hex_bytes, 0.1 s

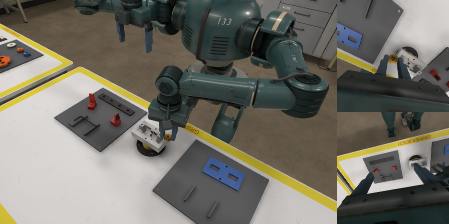R -104 350 713, 0 100 0, 80 0 -59, 110. L 13 538 468, 0 100 0, -95 0 30, 26. Base. Camera 1459, 2 68 73, 100 -3 0

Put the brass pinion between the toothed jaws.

8008008008008008000007A08BC80B8057FB832FFF800800800
